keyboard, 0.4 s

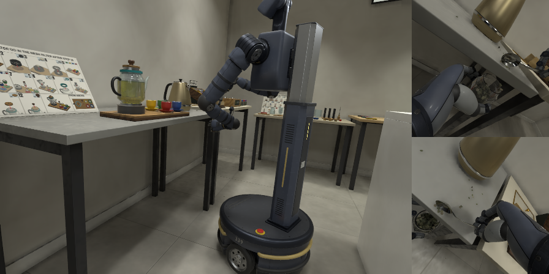R 92 86 1705, 3 99 11, -97 1 24, 0, tips 14 42 125, 24 53 125, 7 54 125, -10 43 56, -22 42 51. L 84 212 1601, -1 26 97, 100 0 1, 56, tips 15 -11 125, 24 -82 125, 7 -83 126, -10 -43 56, -22 -41 51. Base. Camera 931, 1 19 98, 100 -7 0

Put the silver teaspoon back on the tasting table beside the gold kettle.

R> d3 s2 L> s1 e1 x15
